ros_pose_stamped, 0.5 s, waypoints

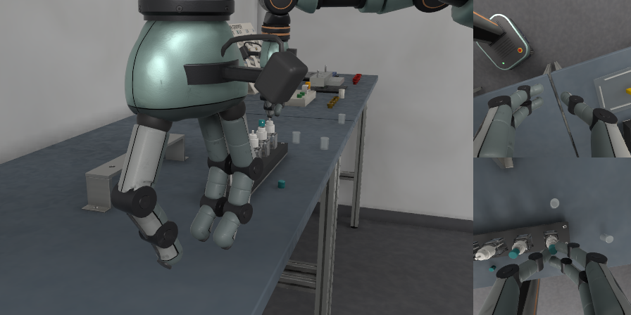R 349 -412 961, 2 -7 -100, -35 -93 6, 0, tips 0 -10 145, 12 12 147, -12 2 144. L 421 333 1013, 0 0 -100, 60 80 0, 26, tips 0 22 146, 12 -21 146, -12 -21 147. Base. Camera 374 656 1164, 5 -96 -28, -100 -5 0
right_pose: {position: {x: 0.3491, y: -0.4118, z: 0.9614}, orientation: {x: 0.983, y: -0.177, z: 0.015, w: 0.035}}
right_gripper: {position: 0.0000}
right_thumb: {thumb_x: 0.0000, thumb_y: -0.0100, thumb_z: 0.1446}
right_index: {index_x: 0.0115, index_y: 0.0125, index_z: 0.1466}
right_middle: {middle_x: -0.0115, middle_y: 0.0016, middle_z: 0.1439}
left_pose: {position: {x: 0.4209, y: 0.3330, z: 1.0127}, orientation: {x: 0.317, y: 0.948, z: -0.001, w: 0.000}}
left_gripper: {position: 0.0258}
left_thumb: {thumb_x: 0.0000, thumb_y: 0.0218, thumb_z: 0.1455}
left_index: {index_x: 0.0115, index_y: -0.0213, index_z: 0.1461}
left_middle: {middle_x: -0.0115, middle_y: -0.0208, middle_z: 0.1469}
base: {forward: 0.0000, left: 0.0000, turn_left: 0.000}

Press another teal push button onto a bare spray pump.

right_pose: {position: {x: 0.3492, y: -0.4128, z: 0.9542}, orientation: {x: 0.983, y: -0.177, z: 0.016, w: 0.035}}
right_thumb: {thumb_x: 0.0000, thumb_y: -0.0044, thumb_z: 0.1423}
right_index: {index_x: 0.0115, index_y: 0.0011, index_z: 0.1420}
right_middle: {middle_x: -0.0115, middle_y: 0.0007, middle_z: 0.1435}
left_pose: {position: {x: 0.4211, y: 0.3329, z: 1.0127}, orientation: {x: 0.317, y: 0.948, z: -0.001, w: 0.000}}
left_gripper: {position: 0.0261}
left_thumb: {thumb_x: 0.0000, thumb_y: 0.0224, thumb_z: 0.1454}
left_index: {index_x: 0.0115, index_y: -0.0214, index_z: 0.1460}
left_middle: {middle_x: -0.0115, middle_y: -0.0214, middle_z: 0.1469}
base: {forward: 0.0000, left: -0.0001, turn_left: 0.000}
